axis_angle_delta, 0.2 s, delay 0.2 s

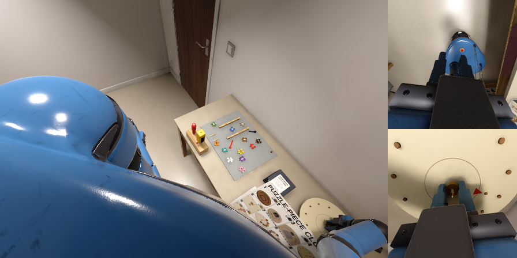R 409 -603 48, 0 1 -100, 99 -15 0, 26. L 219 471 196, 0 0 -100, 64 -77 0, 26. Base. Camera 89 35 938, 45 27 -85, 52 -86 0

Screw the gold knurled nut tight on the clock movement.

right position: -0.1 -0.1 -0.1; rotation: 0.00 0.00 -1.00 37.7; gripper: 0.0
left position: 0.0 0.0 0.0
base: 0.0 0.0 0.0
